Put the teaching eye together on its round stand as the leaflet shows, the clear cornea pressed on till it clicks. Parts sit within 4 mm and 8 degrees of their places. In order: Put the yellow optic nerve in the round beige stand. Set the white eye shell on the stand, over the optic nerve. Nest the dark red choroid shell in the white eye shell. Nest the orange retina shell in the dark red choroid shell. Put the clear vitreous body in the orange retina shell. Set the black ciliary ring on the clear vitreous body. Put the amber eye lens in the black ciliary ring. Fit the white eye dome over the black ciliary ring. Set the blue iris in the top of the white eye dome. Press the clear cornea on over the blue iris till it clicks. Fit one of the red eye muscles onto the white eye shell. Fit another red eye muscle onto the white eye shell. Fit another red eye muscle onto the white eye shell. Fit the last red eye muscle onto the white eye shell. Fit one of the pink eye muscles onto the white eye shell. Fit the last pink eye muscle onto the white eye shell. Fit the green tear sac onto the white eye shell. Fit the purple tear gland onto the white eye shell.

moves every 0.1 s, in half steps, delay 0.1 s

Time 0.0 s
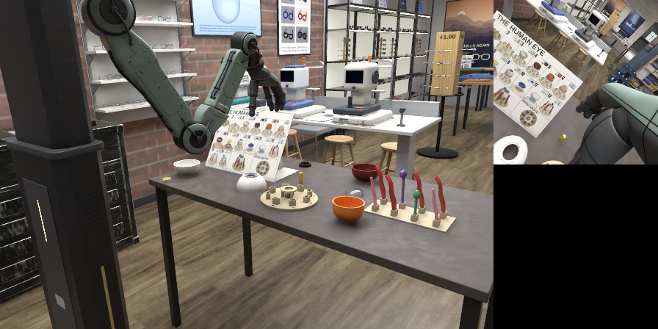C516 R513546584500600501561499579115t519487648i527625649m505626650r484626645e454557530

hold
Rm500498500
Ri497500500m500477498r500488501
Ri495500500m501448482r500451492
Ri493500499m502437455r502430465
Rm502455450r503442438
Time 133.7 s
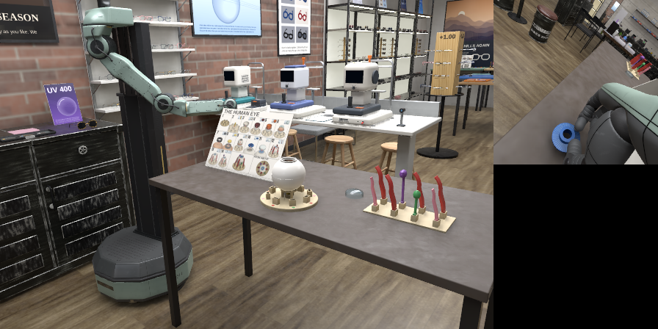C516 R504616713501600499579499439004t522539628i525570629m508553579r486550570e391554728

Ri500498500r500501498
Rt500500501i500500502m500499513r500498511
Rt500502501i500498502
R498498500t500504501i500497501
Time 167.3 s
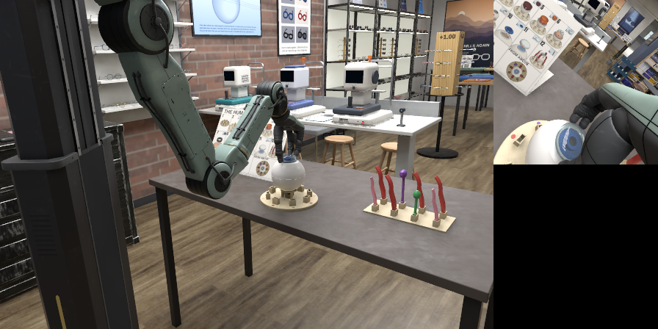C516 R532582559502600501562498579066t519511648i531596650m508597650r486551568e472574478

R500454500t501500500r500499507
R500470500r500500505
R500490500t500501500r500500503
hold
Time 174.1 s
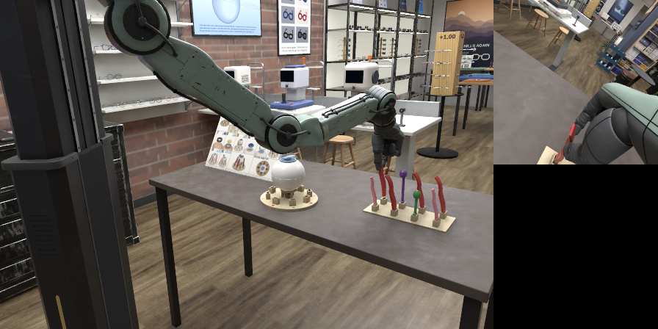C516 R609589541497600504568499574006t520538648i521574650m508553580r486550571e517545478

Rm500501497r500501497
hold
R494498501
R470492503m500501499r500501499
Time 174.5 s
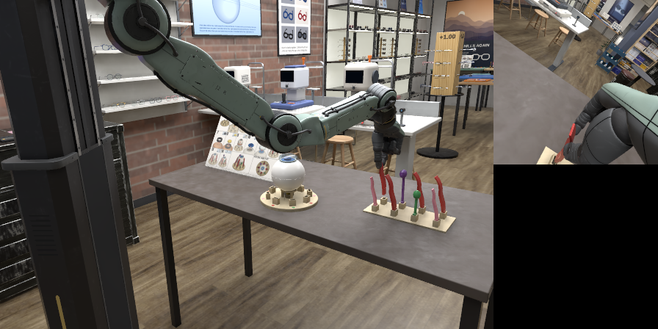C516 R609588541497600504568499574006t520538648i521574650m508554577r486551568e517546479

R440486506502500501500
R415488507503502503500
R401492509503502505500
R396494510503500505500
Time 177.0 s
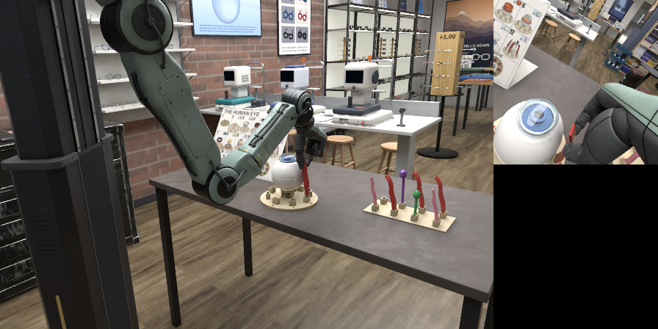C516 R546588547490599510569500572007t520538648i521574650m508554576r486551567e476575470

R500518500
R500520500
R500512500
hold
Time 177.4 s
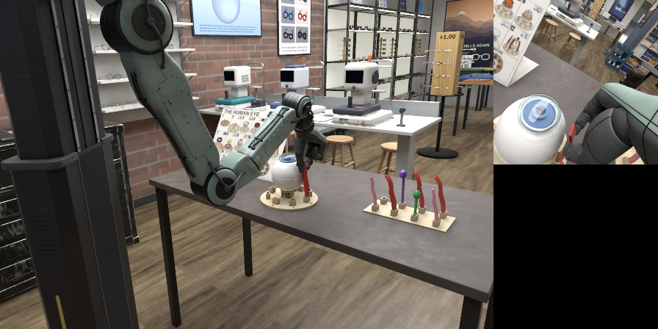C516 R546592547490599509569500572007t520538648i521574650m508554576r486551567e475576469

hold
R502512500
R502522500t502511497i502490497
R500518500t501504499i501497499
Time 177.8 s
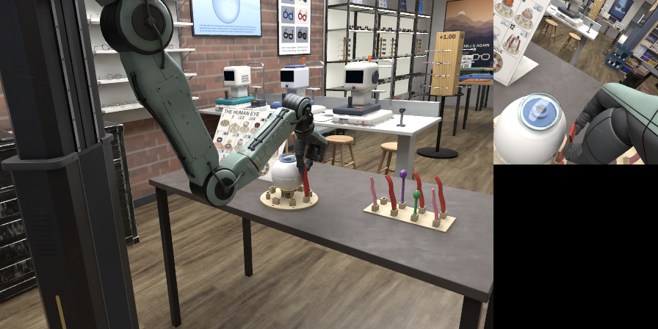C516 R546594547490599509569500572007t520538648i521574650m508554576r486551567e475576469

R500508500t500499500i500501500
hold
Rt500499500
Rt500499500i500501500
R500498498t500497500i499503500
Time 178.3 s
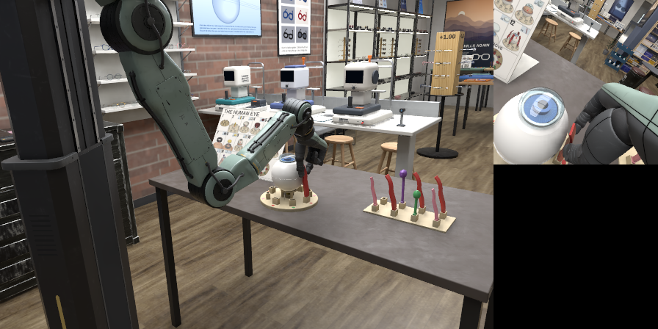C516 R546595547490599510569500572010t520536648i521576650m508554576r486551567e474576469

R501484498t500495500i499505500
R505466495t500496500i499503500m500499502r500499502
R508446492i500502500m500501505r500498506
R516438488t500499500i500501500m500497506r500497508
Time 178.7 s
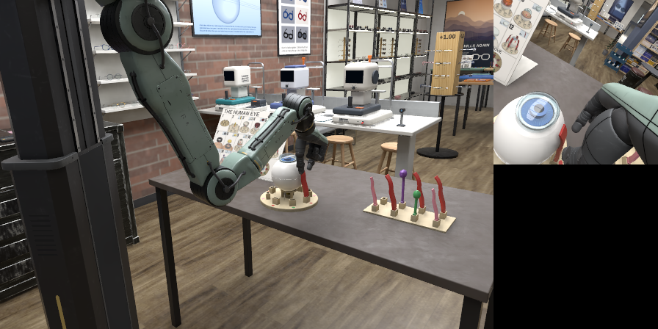C516 R547588545490599510569500572016t519532648i520580650m508554578r486550570e477575470

R542452478498500499500t500497500i499504500m500499508r500498508
R569472469497498497500m500500505r500499506
R586488463t500497500m500501505
R593498460498500499500r500500502
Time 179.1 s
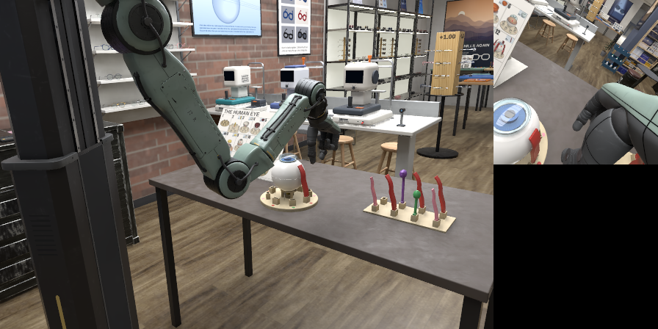C516 R561581539491599508569500573021t519529648i520584650m508553586r487548579e487571471

R593502460
R593502460499500496500m499500502
R593502460
R595500459499500496500m500500502
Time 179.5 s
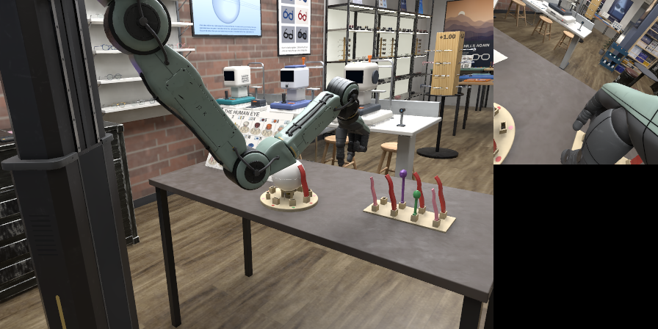C516 R582582530492599507568500573021t519528648i520584650m508553588r486548579e500564470

R593500460
R593500460497500495500m500500501
R587502461496498493500
R576508466
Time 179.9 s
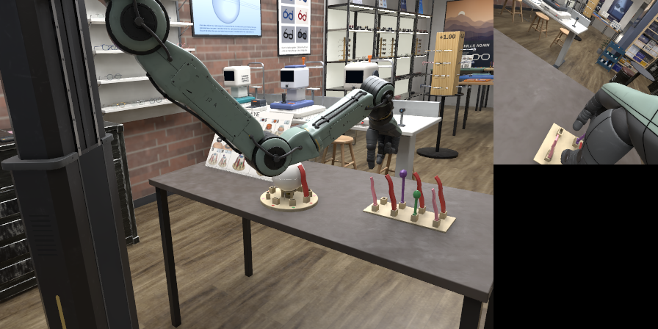C516 R603582521494600505567500574021t519528648i520585650m508553589r486548579e513554468

R548522478499500494500
R519536492
R502544500
R498546500
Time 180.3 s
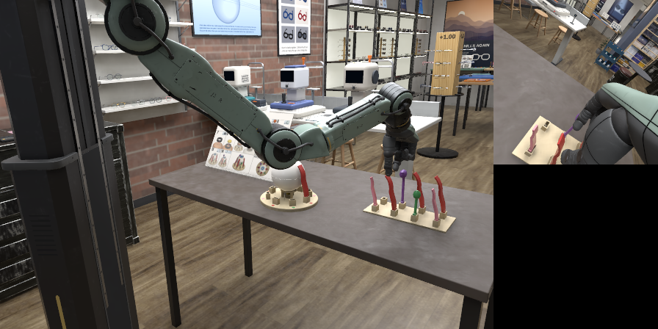C516 R609589518496600505567499574021t519528648i520585650m508553589r486548579e515553466

R500544500
R500540500
R500522500
R498506500
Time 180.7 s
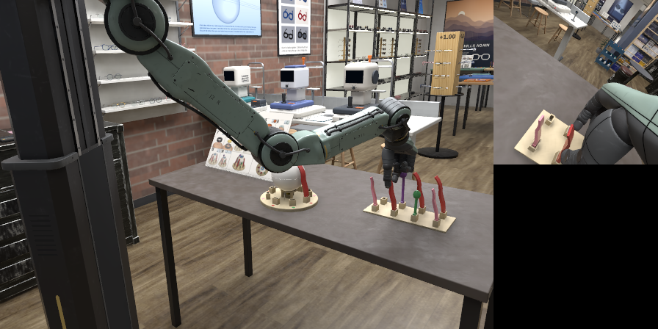C516 R609597518496600504567499574021t519528648i520585650m508553589r486548579e514554466

hold
hold
Rt500501500i500498500
R498500500t500504500i501495500
hold
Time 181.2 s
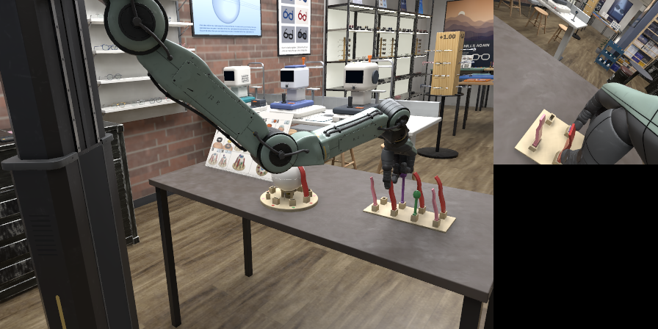C516 R609597518497600505567499574020t519529648i520584650m508553589r486548579e513554466

Rt500504500i500495500
R500500500t500503500i500495500
Rt500503500i500495500
Rt500503500i501495500
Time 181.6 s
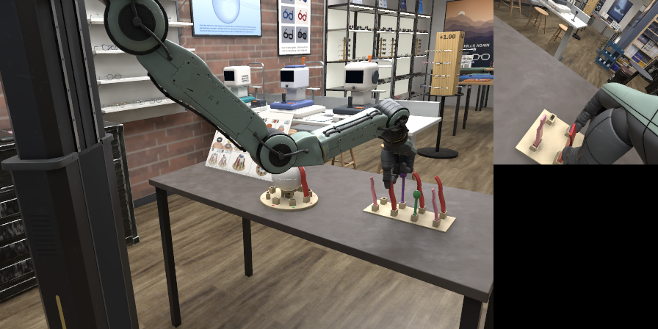C516 R609597518497600505567499574013t520533648i521577650m508553589r486548579e513555466

Rt500503500i501495500
Rt500503500i501495500
Rt500502500i500497499
Rt501508498i501492497m500500497r500501498
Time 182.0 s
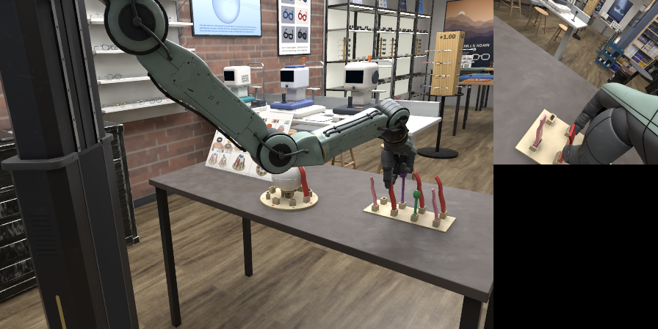C516 R609597518497600505567499574009t520535649i521573651m508553590r486548579e513554466

R500498500t501514496i502487495m500500496r500500496
R500482500t501515496i502487496
R500466500t501515496i502486496m500500496r500500497
R500460500m500500496r500500497
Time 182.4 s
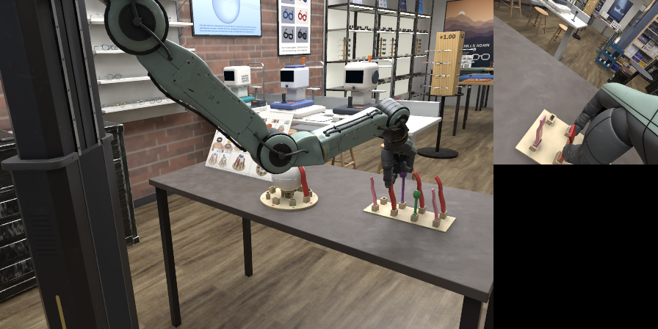C516 R609594518497600505567499574007t519536648i521572650m508553586r487548576e514554466

R500466500m500500496r500500497
R500480500m500500496r500501497
Rm500500496r500501497
hold
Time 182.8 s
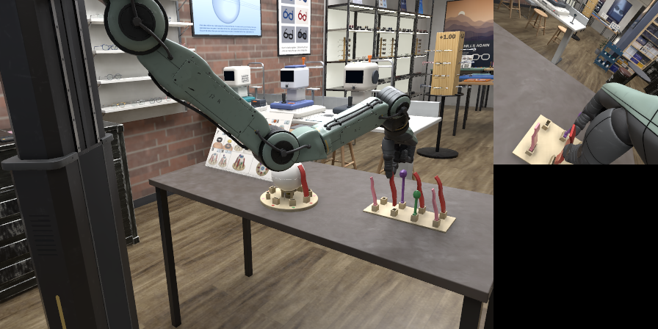C516 R609588518497600505567499574007t519536648i521572650m508553580r486549572e515553466

Rt502515496m500500497r500501497
hold
R500492500m500501497r500501498e500492502
R500482500e500482502
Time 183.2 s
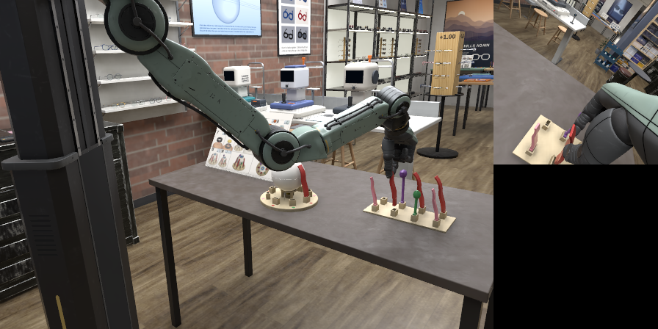C516 R609588518497600505567499574007t519536648i521572650m508553577r486550569e515553466

R500470500r500501499e500470500
R500460498e500460500
R500450498e502454501
R500446500e502454501
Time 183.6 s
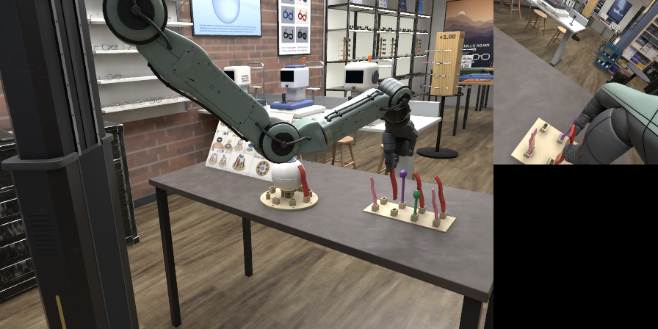C516 R609581518497600505567499574008t519536648i521572650m508554575r486551567e515544466

R500454500e502456501
R498456500e500458502
R498458500e500458502
R500458500e500456502
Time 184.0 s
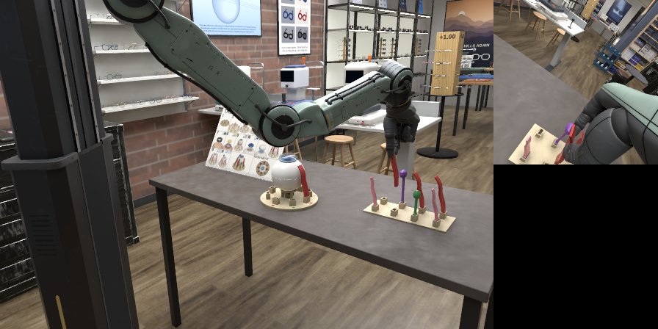C516 R609570518497600505567499574008t519536648i521572650m508554575r486551567e515535467

R500456500e502456501
R500456500e502458501
R500460500e500460502
R500462500e500460500
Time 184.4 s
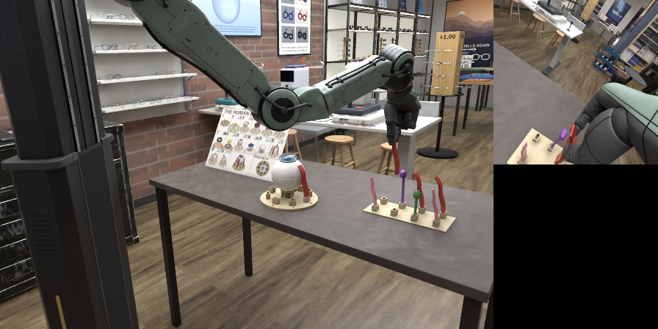C516 R609560518497600505567499574008t519536648i521572650m508554575r486551567e515525467

R500462500e500460500
R500460498e500458500
R500458498e500458500
R500462500e500458500
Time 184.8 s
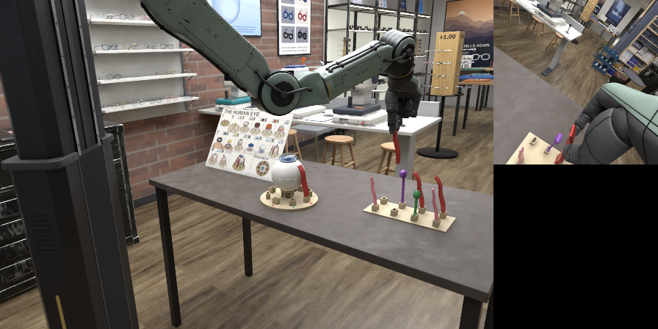C516 R609551518497600505567499574008t519536648i521572650m508554575r486551567e515516466

R500472500e498462500
R500486500e498478500
hold
hold
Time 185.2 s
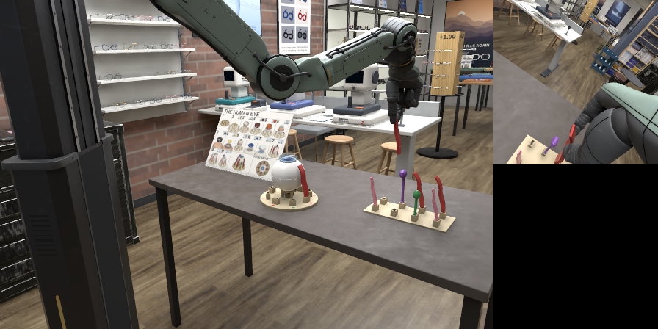C516 R609547518497600505567499574008t519536648i521572650m508554575r486551567e515511466

hold
hold
R475508506500510500500
R450520514500522500500
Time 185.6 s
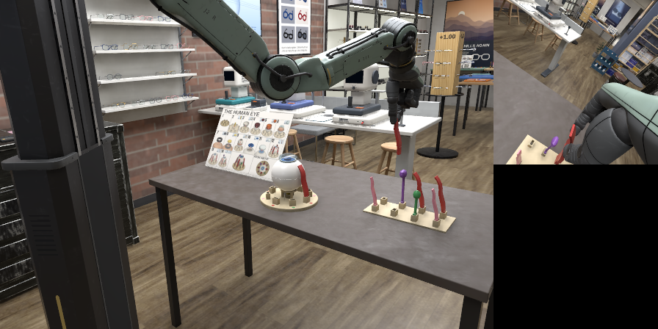C516 R607547519497600505570499572008t519536648i521572650m508554575r486551567e512513467

R427530521500530502500
R415532524500534502500
R411536523502536501500t503515496
R411536523502538501500
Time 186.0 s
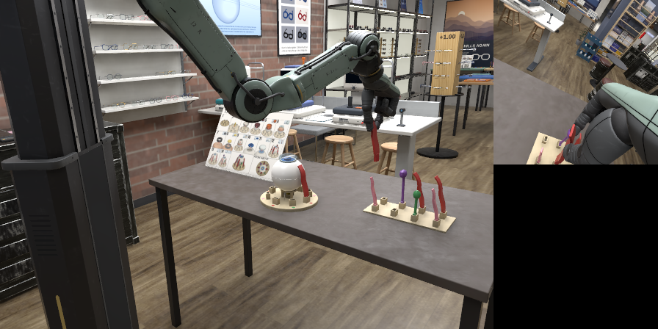C516 R590554524498600507586498552008t519536648i521572650m508554575r486551567e494526467

R411536523502536501500
R411536523502536501500
R411534523500536502500
R413532522500536502500
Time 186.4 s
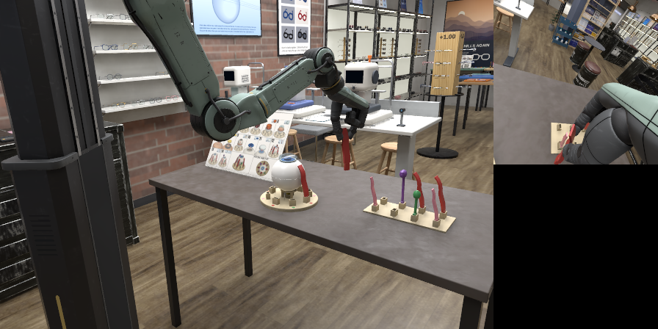C516 R570562529500600509597498525008t520536648i521572650m508554575r486551567e475535466

R419532521500536502500
R423532522500536502500
R427530521500536500500
R429528521500536500500
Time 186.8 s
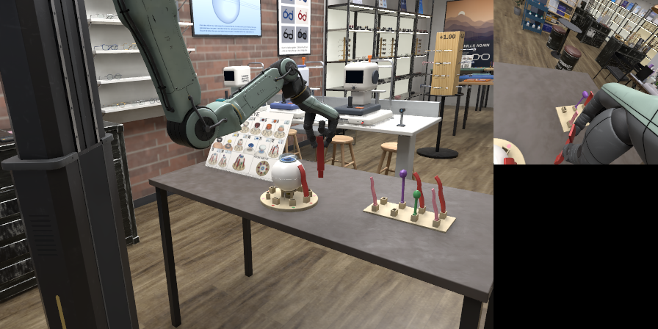C516 R552569533503599510600498497008t520536648i521572650m508554575r486551567e463538465

R433528522502536501500
R437528521502536501500
R441528520500536500500
R445526519500536500500
